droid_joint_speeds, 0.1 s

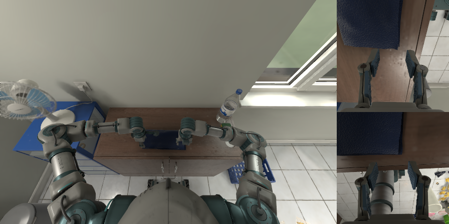R joints 67 34 -75 121 72 -101 84, 374 -93 900, 0 0 -100, -2 -100 0, 54. L joints 89 45 -102 122 80 -79 -14, 387 158 888, 0 0 -100, -100 3 0, 48. Torso joints 365. Base. Head 0 55. Camera 81 1 1658, 57 0 -82, 0 -100 0

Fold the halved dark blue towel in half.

[-0.13, 0.06, 0.01, -0.47, -0.14, 0.38, -0.51, 0.50, 0.00, 0.00, 0.00, 0.00, 0.00, 0.00, 0.00, 0.51, 0.000, 0.000, 0.000, 0.00, 0.00, 0.00]
